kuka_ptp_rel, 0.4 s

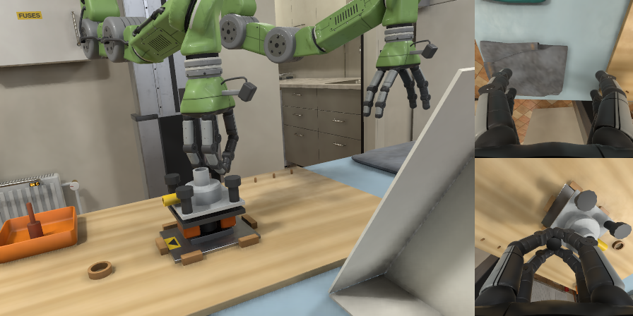R joints -12 -6 77 27 138 122 -156, 534 -99 119, 0 0 -100, 58 -81 0, 0, tips 18 -6 146, 18 5 147, -18 6 147, -18 -5 147. L joints 25 -7 67 52 122 146 -174, 478 386 153, 0 0 -100, 0 -100 0, 126, tips 18 74 147, 18 -74 147, -18 -74 147, -18 74 147. Torso joints 812. Base. Camera 1091 -290 280, -89 38 -25, 41 91 -9

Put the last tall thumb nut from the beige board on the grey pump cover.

R: PTP_REL {A1 0.01, A2 0.23, A3 -0.52, A4 0.00, A5 0.25, A6 -0.41, A7 0.24}
L: PTP_REL {A1 -0.02, A2 0.10, A3 -0.07, A4 -0.06, A5 0.01, A6 -0.02, A7 0.04}
